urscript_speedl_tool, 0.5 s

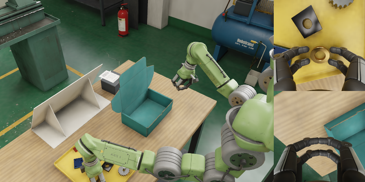R 239 886 1000, -22 97 0, -87 -20 -46, 0, tips 19 -6 129, 18 4 130, -18 5 130, -18 -5 131. L -184 1015 529, 0 100 -1, 52 0 -85, 48, tips 18 32 131, 18 -32 131, -18 -32 131, -18 32 131. Base. Camera 1018, 0 67 74, 100 0 0

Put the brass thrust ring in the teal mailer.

speedl(in_tool([0.000, 0.000, 0.000, 0.00, 0.00, 0.00]), a=5) # right
rq_move(254) # right
set_thumb([0.000, 0.000, 0.000]) # right
set_index([0.000, 0.000, 0.000]) # right
set_middle([0.000, 0.000, 0.000]) # right
set_ring([0.000, 0.000, 0.000]) # right
speedl(in_tool([0.000, 0.000, 0.000, 0.00, 0.00, 0.00]), a=5) # left
rq_move(186) # left
set_thumb([0.000, -0.018, 0.000]) # left
set_index([0.000, 0.015, -0.001]) # left
set_middle([0.000, 0.016, -0.001]) # left
set_ring([0.000, -0.016, 0.000]) # left
set_base([0.000, 0.000, 0.000])
